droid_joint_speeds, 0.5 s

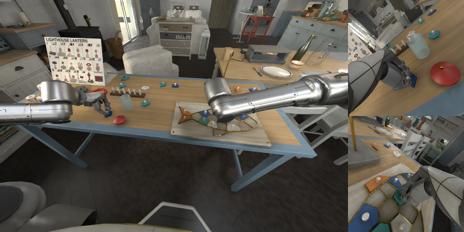R joints 89 52 -90 132 71 -113 173, 564 -195 31, 19 -3 -98, 28 -96 8, 1, tips 17 40 134, 26 57 136, 6 57 135, -11 47 60. L joints 58 104 -82 132 40 -37 71, 542 432 13, 7 0 -100, -100 5 -7, 6, tips 16 -37 134, 26 -59 136, 6 -58 136, -11 -43 71. Torso joints 555. Base. Head 7 45. Camera 135 11 442, 69 9 -71, 13 -99 0

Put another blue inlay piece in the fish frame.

[0.12, -0.09, -0.10, -0.16, 0.20, 0.03, -0.15, 1.00, 0.000, 0.000, 0.000, 0.000, 0.000, 0.000, 0.000, 0.000, 0.000, 0.000, 0.000, 0.000, 0.00, 0.00, 0.00, 0.00, 0.00, 0.00, 0.00, 1.00, 0.001, -0.026, -0.009, -0.004, 0.010, -0.005, 0.000, 0.008, -0.007, 0.000, 0.000, -0.005, -0.001, 0.000, 0.000, 0.000, 0.00, 0.00]
